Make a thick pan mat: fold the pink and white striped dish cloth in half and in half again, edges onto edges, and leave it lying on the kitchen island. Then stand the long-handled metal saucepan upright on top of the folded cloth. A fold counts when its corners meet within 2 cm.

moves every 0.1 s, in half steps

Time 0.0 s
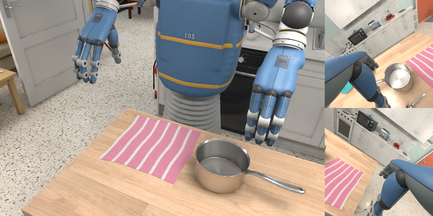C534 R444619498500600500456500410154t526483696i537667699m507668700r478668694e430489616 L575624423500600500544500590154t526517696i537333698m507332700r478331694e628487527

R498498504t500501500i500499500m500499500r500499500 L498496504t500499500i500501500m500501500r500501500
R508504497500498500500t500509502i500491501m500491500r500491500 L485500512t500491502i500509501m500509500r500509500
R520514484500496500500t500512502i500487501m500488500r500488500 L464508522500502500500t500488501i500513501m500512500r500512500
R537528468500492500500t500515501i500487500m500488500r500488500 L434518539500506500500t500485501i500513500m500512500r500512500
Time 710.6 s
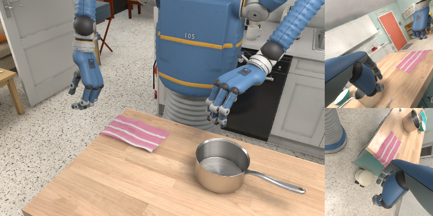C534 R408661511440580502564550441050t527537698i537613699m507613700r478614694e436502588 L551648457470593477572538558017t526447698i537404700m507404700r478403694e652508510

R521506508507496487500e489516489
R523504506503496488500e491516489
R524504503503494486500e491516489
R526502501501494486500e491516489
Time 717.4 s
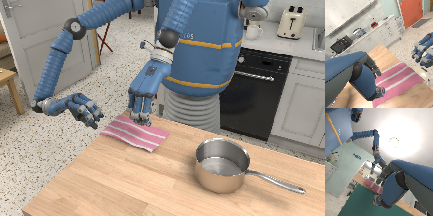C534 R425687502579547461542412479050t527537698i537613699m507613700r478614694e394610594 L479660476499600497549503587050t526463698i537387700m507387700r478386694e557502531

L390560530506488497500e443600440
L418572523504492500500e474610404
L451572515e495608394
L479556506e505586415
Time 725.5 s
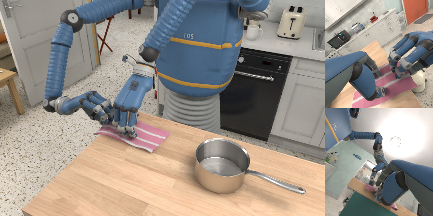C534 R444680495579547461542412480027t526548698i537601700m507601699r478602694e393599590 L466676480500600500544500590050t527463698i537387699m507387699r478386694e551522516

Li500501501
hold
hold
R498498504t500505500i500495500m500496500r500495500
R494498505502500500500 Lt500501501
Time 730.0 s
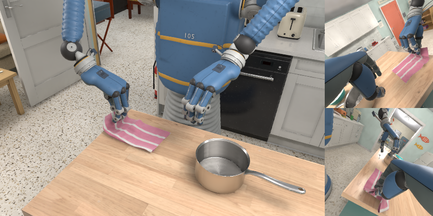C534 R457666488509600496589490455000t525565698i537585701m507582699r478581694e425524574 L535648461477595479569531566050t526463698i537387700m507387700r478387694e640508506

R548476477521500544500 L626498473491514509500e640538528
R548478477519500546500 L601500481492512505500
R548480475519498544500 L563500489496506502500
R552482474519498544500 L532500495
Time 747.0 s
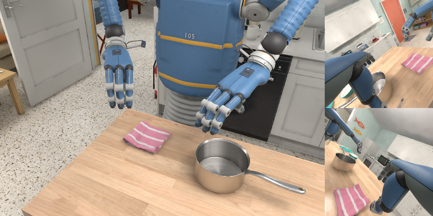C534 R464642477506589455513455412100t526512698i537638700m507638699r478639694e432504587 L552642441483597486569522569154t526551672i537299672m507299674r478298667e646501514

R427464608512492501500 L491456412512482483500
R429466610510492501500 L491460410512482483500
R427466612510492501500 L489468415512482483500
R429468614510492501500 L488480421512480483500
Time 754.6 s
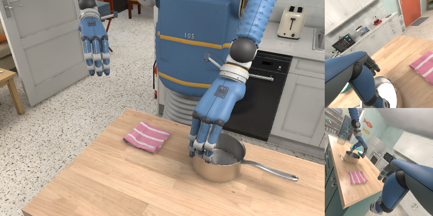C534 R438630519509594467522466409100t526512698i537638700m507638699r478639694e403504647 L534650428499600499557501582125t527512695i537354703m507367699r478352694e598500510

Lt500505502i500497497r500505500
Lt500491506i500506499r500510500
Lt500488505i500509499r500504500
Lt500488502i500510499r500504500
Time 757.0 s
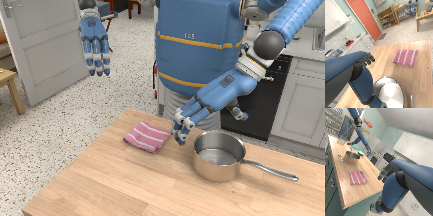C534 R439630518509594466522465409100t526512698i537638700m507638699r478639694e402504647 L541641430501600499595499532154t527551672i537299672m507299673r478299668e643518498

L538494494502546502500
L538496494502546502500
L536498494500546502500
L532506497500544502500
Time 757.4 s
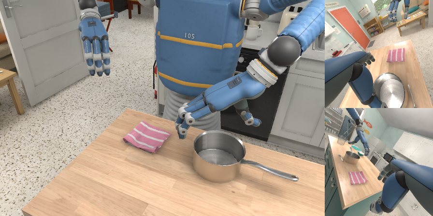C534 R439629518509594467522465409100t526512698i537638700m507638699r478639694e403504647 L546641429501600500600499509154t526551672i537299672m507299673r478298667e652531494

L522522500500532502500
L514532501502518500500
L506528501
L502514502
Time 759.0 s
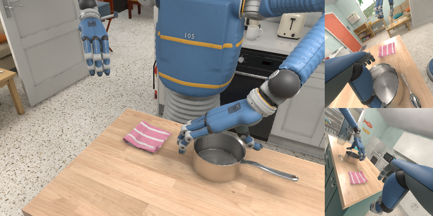C534 R439630518509594467522466409100t526512698i537638700m507638699r478639694e403504647 L550661428500600501600500490154t526551672i537299672m507299673r478298667e650546487

L502536504
hold
L500504504
L500500504498500500500
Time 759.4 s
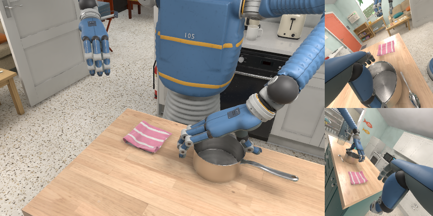C534 R439629518509594467522466409100t526512698i537638700m507638699r478639694e403504647 L550666428500600500600500490154t526552672i537299672m507299673r478298667e650548486

hold
hold
Li500507506m500506506r500506506
Li500513512m500512512r500512512
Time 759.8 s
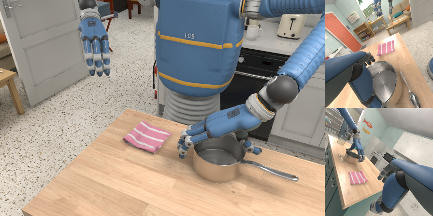C534 R439630518509594467522466409100t526512698i537638700m507638699r478639694e403504647 L550666428500600500600500490154t526552671i537303676m507302677r478302671e650548486

Li500512512m500512512r500512512
Li500512510m500512510r500512511
Li500513510m500513510r500513510
Li500513509m500513509r500513509
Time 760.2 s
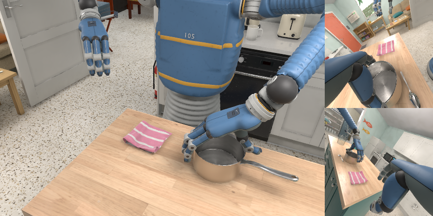C534 R439630518509594467522466409100t526512698i537638700m507638699r478639694e403504647 L550666428500600500600500490154t526552671i537318690m507319692r478319686e650548486

Li500507505m500512508r500514508
Li500500498m500513506r500513506
Lm500512504r500512503
L504500502m500512502r500511501
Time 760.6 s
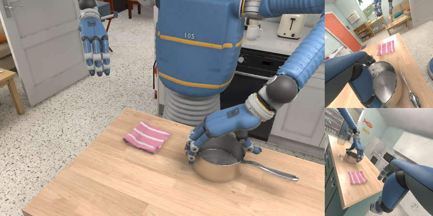C534 R438630518509594467522466409100t526512698i537638700m507638699r478639694e403504647 L550666428500600500600500490154t526553671i537319689m507333699r478336693e650548486

Lt500498502i500501501m500498500r500496499
Lt500490507i500508504m500501500
Lt500482512i499514506m500506501
Lt500484510i499512504
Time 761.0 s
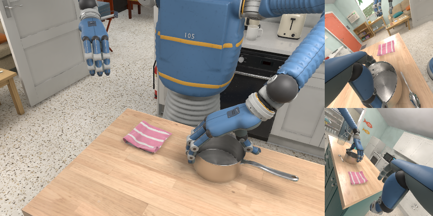C534 R439629518509594467523466409100t526512698i537638700m507638699r478639694e403504647 L550665428501600499600499491154t527548675i537322691m507332699r478330693e650547486

Lt500490506i499509503m500506501
Lt500493503i500505502m500503500
Lt500492504i500506503m500505500r500503501
Lm500505501
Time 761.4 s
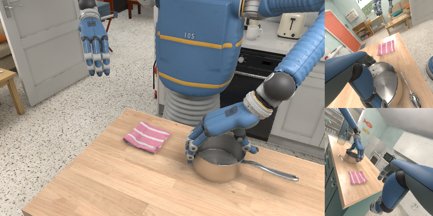C534 R438630519509594467522466409100t526512698i537638700m507638699r478639694e403504647 L549665428503600499600497490154t527543678i537325693m507335699r478332693e648546486

Lt500491505i499508504m500506501r500503501
Lt499493504i499507503m500505501
Lt499496502i499505502m500503500r500501500
Lt500499500i500503501m500502500
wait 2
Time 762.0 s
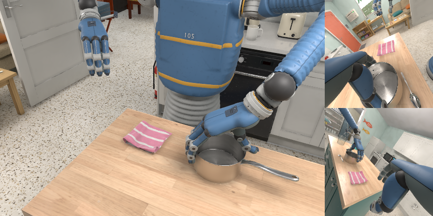C534 R438630519509594467522466409100t526512698i537638700m507638699r478639694e403504647 L549665428502600499600497490154t527545676i537324693m507335700r478334694e648546486

hold
Lt499497502m501501500
Li499503501
Lt500497502
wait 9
Lt500496503i500502501m500501500
hold
hold
L504504504t500498501i500501501
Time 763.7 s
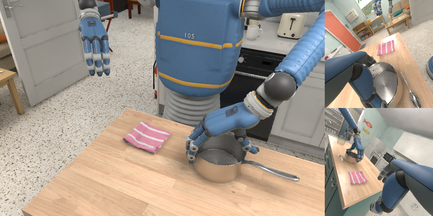C534 R438630518509594467522466409100t526512698i537638700m507638699r478639694e403504647 L550665428503600499600497490154t527544677i537323693m507335699r478334694e648546486

L504498504t500500499i500501500m500501500
L504494504t500502498i500499499m500498500r500498500
L504490502t500504498i500498498m500497500r500497500
L502484502t500504498i500496497m500495499r500495499
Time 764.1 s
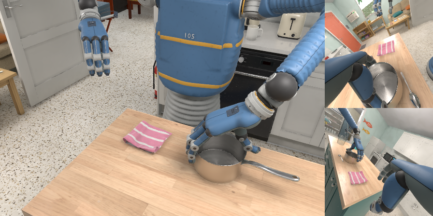C534 R438630518509594467522466409100t526512698i537638700m507638699r478639694e403504647 L550664428501600499600499490154t527548675i537322691m507332699r478331693e649546486

L500478502t500504498i500488490m500488494r500488494
L500464504t500503498i500480483m500478485r500470480
L500448504m500466476r500474479
L500432504i500490491m500478482r500485486
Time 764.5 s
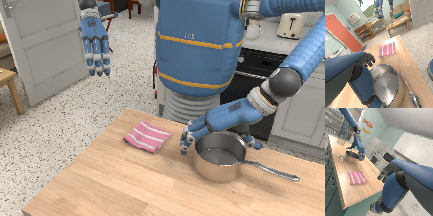C534 R439630518509594467522466409100t526512698i537638700m507638699r478639694e403504647 L550659428500600499600500490154t526551672i537302675m507302679r478303673e651545487

L500422502m500491489r500494492
L500418502r500496495
L500422502
L500434502
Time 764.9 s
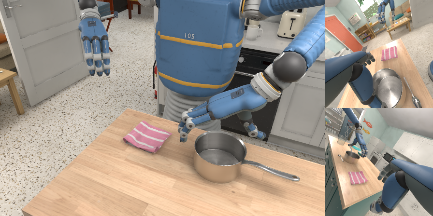C534 R439630518509594467522466409100t526512698i537638700m507638699r478639694e403504647 L550649428499600499600500490154t527551672i537300673m507299673r478299668e652539490

L500450502
L500468502t500500499
hold
hold
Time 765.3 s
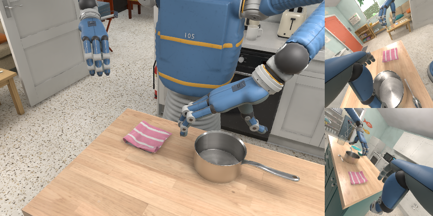C534 R439630518509594467522466409100t526512698i537638700m507638699r478639694e403504647 L550642428500600500600500490154t526551672i537300673m507299673r478298667e652536491

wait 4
L498496504
hold
hold
Lt500500501i500501502m500500501
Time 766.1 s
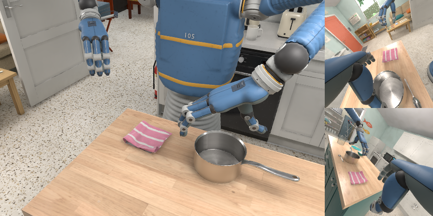C534 R439630518509594467522466409100t526512698i537638700m507638699r478639694e403504647 L550642428500600500600500490154t526551672i537300673m507299673r478298667e652536491

Lt501494507i500508510m500505505r500502502
Lt503485515i500519519m500513513r500507508
Lt499474519i500528521m500525521r500523519
Lt497474516i500522514m500520517r500528520
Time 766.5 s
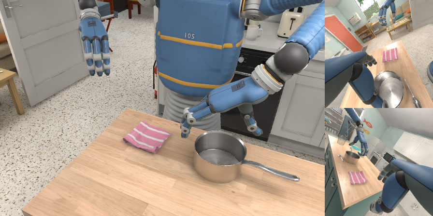C534 R439630518509594467522466409100t526512698i537638700m507638699r478639694e403504647 L550642428500600500600500490154t527535688i537318691m507313687r478308677e652536491

Lt500483508i500514507m500519512r499517513
Lt501492503i500507502r500507507
Lt501498501i500503501r500506505
Lm500502501
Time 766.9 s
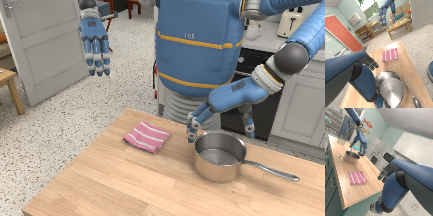C534 R439630518509594467522466409100t526512698i537638700m507638699r478639694e403504647 L550642428500600500600500490154t526518696i537333698m507331699r478327692e652536491

Lr500504501
Lr500501500
Rt500499500i500502500
Rt500493501i501509502m501505501r500489498
Rt500482500i503519501m502515501r501456483
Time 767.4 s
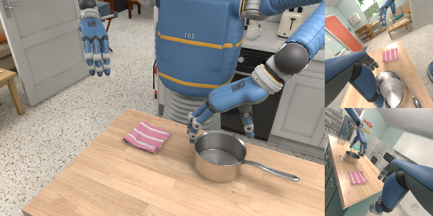C534 R439630518509594467522466409110t526507699i538645701m508641700r478630692e403504647 L550642428500600500600500490154t526518696i537332698m507332699r478331694e652536491

Rt501480500i504519500m503523501r503431447
Rt501481498i503517497m503523499r503444423
Rt500488498i502510498r503476437
Rt500493498r501499474
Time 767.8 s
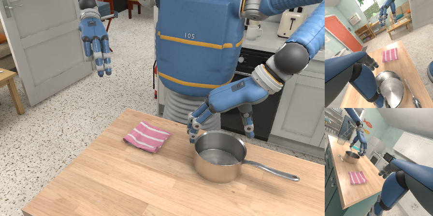C534 R439629518509594467522465409154t526484697i542667699m511667699r481564611e403504647 L550642428500600500600500490154t526518696i537332698m507332699r478331694e652536491

Rt500497499r500500491
Rr500500496
hold
hold
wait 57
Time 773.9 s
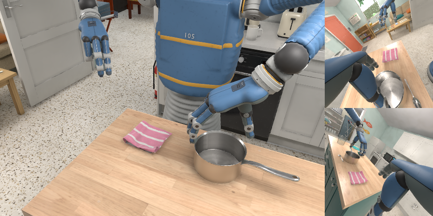C534 R439630518509594467522466409154t527483696i542667699m511667699r481565606e403504647 L550642428500600500600500490154t526518696i537332698m507332699r478331694e652536491

R521500486500496500500t500514502i500493501m500492500 L508498497500494500500t500487502i500513502m500508500r500508500
R543502465502490502500t500518502i500488501m500487500 L517498492500486500500t500482502i500517502m500512500r500512500
R572504440504484504500t500515501i500487500m500487500 L528498483500476500500t500485501i500514501m500512500r500512500
R594506422504478504500t500511500i500489500m500487501 L538496478500468500500t500490499i500510499m500512500r500512500
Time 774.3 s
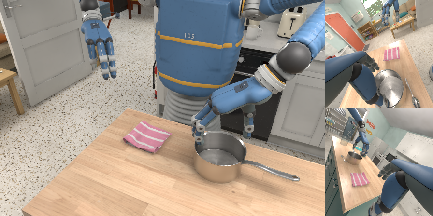C534 R445630513510595469528468410126t527501698i542652700m511653699r482565606e404503640 L552643427500600500600500498126t527499698i537350700m507345699r478344694e653535492

R607506412504476504500t500511500i500489500m500487501 L541496474500464500500t500490499i500510499m500512500r500512500
R613508410502476504500t500513500i500488500m500488500 L544496475500464500500t500488500i500511500m500512500r500512500
R613506410502476504500t500512500i500489500m500488500 L544494475498464500500t500487500i500513500m500512500r500512500
R613506410500474502500t500510500i500489500m500488500 L542494476498464500500t500488500i500513500m500512500r500512500e513486513
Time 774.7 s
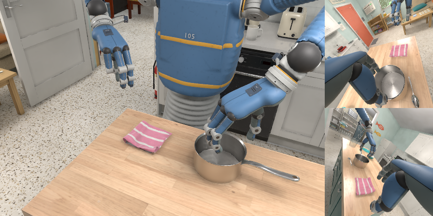C534 R462632498510596475540473413096t527516698i542637700m511637700r482565606e408504620 L559643422500600500598500519095t527484698i537366700m507361699r478361694e658532496

R613506408500474502500t500509500i500488500m500488500 L542494476498464500500t500490500i500512500m500512500r500512500
R611508408500474500500t500509500i500489500m500488500 L539494474500464500500t500490500i500512500m500512500r500512500
R611508408500476500500t500508500i500488500m500488500 L539494474500464500500t500491500i500510500m500512500r500512500
R611508408500476500500t500508500i500488500m500487500 L541496474500464498500t500492500i500505500m500511500r500511500
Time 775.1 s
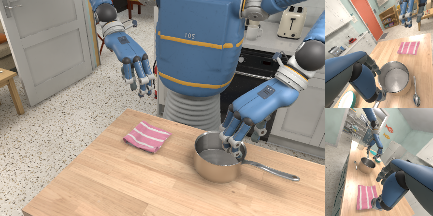C534 R480634484511597480553477418069t527527698i542622700m511621700r482565606e410512603 L565643417499600500592501538068t527472698i537381700m508377699r478377694e660528499

R613506408500476500500t500509500i500487500m500488500 L542496476500464498500t500499500i500503500m500505500r500505500
R613506408500476500500t500509500i500494500m500494500 L542496476500464498500t500498500m500503500r500503500
R613506408500476500500t500509500i500495500m500496500 L542494476500464498500t500502500i500501500m499500500
R611506408498476500500t500505499i500495499m500495499r500500499 L542494476500464498500t500495500i500503500m500502500
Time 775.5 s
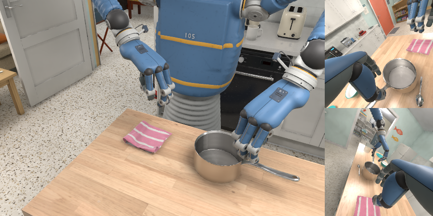C534 R498636469512598486564481426048t527538698i542612700m511611700r481565606e412526585 L572643413499600501583500556063t527471698i537382700m507381699r478381694e659522502

R611508408498476500500t500501500i500497500m500498500r500500501 L542494476500464498500t500498500i500500501m500501500
R611510408498476500500t500506499i500497499m500497499r500500499 L541494474498464498500t500494500i500503500m500502500
R611518410500478500500t501514497i499494499m500494498r500500495e571626386 L540496476500464496500t499500500i500499500m499500500
R609530412500478500500t499500500i500501500m500502500r500500501e587622390 L540498476500464496500t500501500m500499500
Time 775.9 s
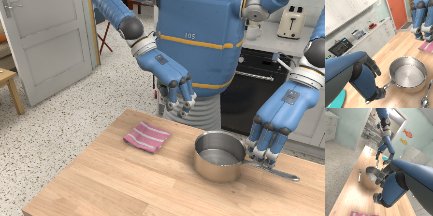C534 R515638454512599490574485435032t527547696i541606699m511605698r482565603e421541567 L579643408499600500570501572058t526467698i537384700m507382699r478381694e654515505

R604548417500480500500t499495501r500500502e598624397 L538510478500466496500m500499500
R596562422498484502500e607618406 L534522478500470498500
R582562437496488502500e597602426 L525534487498480498500
R563550453496492500500e581580445 L514538495
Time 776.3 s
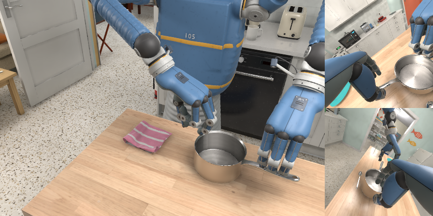C534 R530647442511599494581487442044t526540698i542610699m511611699r481565606e437558552 L584647404499600500557500582061t527468698i537383700m507382699r478381694e647511505

R537530474e553552466 L502528502
R517512490e526534483 L499514506
L497502506500500498500
hold
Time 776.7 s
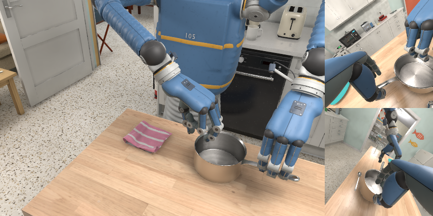C534 R534650439512599493581486444045t526540698i542610699m511611699r481565606e442563549 L584650404500600500557500582061t527468698i537383700m507382699r478381694e645512504

hold
R500498502498500500500 L500498502
R500510502t500505500i500496500m500495500 L500508502t500495500i500506500m500505500r500505500
R498532502 L500528502
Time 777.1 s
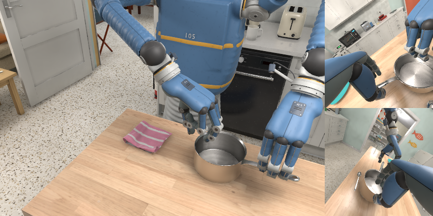C534 R534651439512599492581486444040t526542698i542608699m511608700r481565606e441563549 L584651404500600500557500582055t527466698i537386700m507384699r478384694e645512503

R496554504t500505500i500496500m500495500 L500548502t500495500i500506500m500505500r500505500
R496570504i500499500m500499500 L500562502t500496500m500504500r500504500
R498562504t501510498i499496499m500496498r500500497 L500554500t500498500i500502500m500501500
R498540504t500502500i500499500m500499500r500499500 L498534502t500491498i500506498m500503499
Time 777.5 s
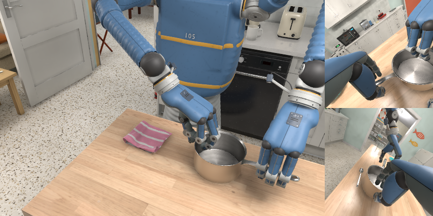C534 R533661439512599492581486444031t526548697i541605699m511605699r481565606e442568548 L585659404500600501557499582047t527462698i537390700m507389699r478389694e644517499

Rt501507498i500496499m500496499r500500497 Lt500499500i500501500m500501500
R499500506498500502500t500498501i500501501m500501501r500500502 Li500498500
Rt500495501i500500501
hold
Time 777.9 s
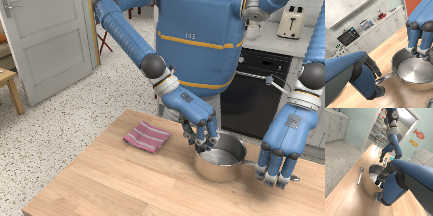C534 R533663439511599492581486444029t527549697i541604700m511603699r481564606e442569548 L584661404500600500557500582045t527460698i537390699m507390699r478389694e644518499

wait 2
L498496502
R498496504
L498494502
hold
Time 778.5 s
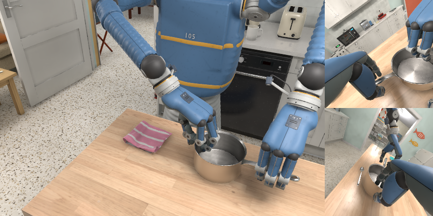C534 R533663439511599492582486444032t527546698i541603700m511604699r481564607e442569548 L584661404500600500557500582045t527460698i537390699m507390699r478389694e644518499

hold
R498496504
hold
Rt500504500i500495500m500496500 L498496504t500496500i500503500m500504500r500504500
Rt500505500i500494500 Lt500495500i500504500m500505500r500505500
Ri500494500m500495500 Li500504500m500505500r500505500
